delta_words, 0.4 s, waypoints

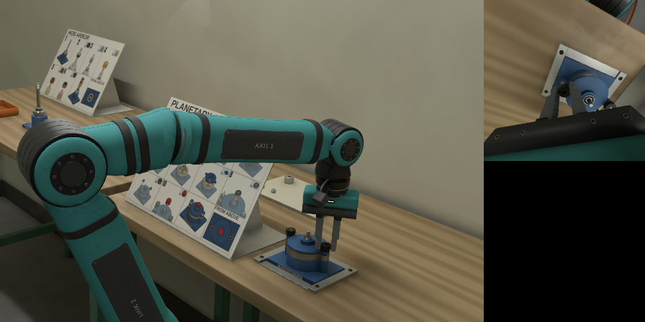R 209 617 1255, 0 100 0, -98 0 19, 21. Base. Camera 696, 2 33 94, 100 -5 0

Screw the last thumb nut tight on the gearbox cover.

R right 1 down 1 away 1 cw 61 close 8 B500500500
